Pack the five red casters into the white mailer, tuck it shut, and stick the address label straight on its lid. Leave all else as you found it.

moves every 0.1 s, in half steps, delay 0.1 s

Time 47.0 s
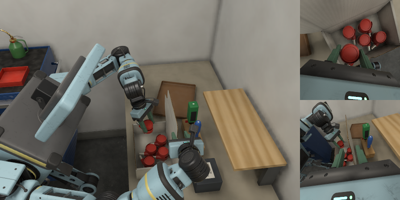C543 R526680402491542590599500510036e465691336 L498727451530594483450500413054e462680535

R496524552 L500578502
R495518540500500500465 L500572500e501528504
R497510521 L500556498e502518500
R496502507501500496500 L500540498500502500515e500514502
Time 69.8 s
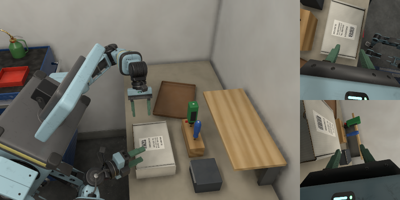C543 R492711403580515558517401502060e436728299 L489711457506586450401500489060e447684548

hold
hold
hold
hold
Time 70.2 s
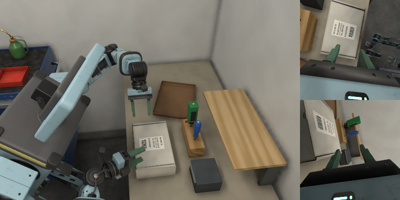C543 R492711403580515558517401502060e436728299 L489711457506586450401500489060e447684548

done
